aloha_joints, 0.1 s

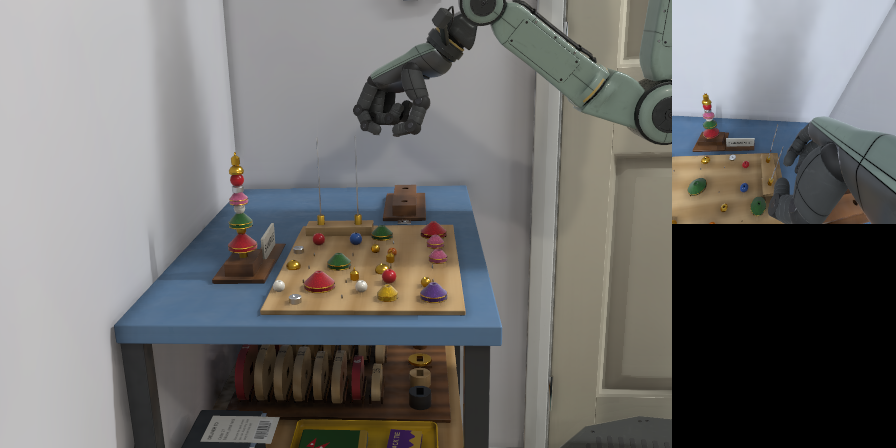R joints -12 -2 131 -5 -88 37, 536 116 936, 11 32 -94, 94 -34 -1, 10, tips 22 35 129, 24 77 130, 8 52 90, -13 48 80. Torso joints 655. Base. Camera 276 1308 1155, 27 -92 -29, -96 -27 -4
[-0.213, -0.030, 2.279, -0.086, -1.536, 0.652, 0.09, 0.022, 0.035, 0.129, 0.024, 0.077, 0.130, 0.008, 0.052, 0.090, -0.013, 0.048, 0.080, 0.655, 0.000, 0.000, 0.000]

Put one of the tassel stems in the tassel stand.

[-0.276, -0.054, 2.230, -0.229, -1.481, 0.828, 0.09, 0.022, 0.036, 0.128, 0.024, 0.077, 0.130, 0.007, 0.052, 0.089, -0.013, 0.048, 0.080, 0.655, 0.000, 0.000, 0.000]
